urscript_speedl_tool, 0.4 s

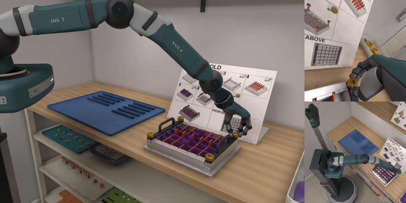R 303 396 796, 0 100 8, 100 0 5, 15, tips 4 33 122, 24 61 125, 7 65 124. Base. Camera 1309, 0 33 95, 100 0 0

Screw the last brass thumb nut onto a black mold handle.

speedl(in_tool([0.000, 0.000, 0.000, 0.00, -0.01, -0.01]), a=5)
rq_move(204)
set_thumb([-0.045, -0.098, 0.043])
set_index([0.008, 0.050, 0.018])
set_middle([0.003, 0.048, 0.016])
set_base([0.000, 0.000, 0.000])
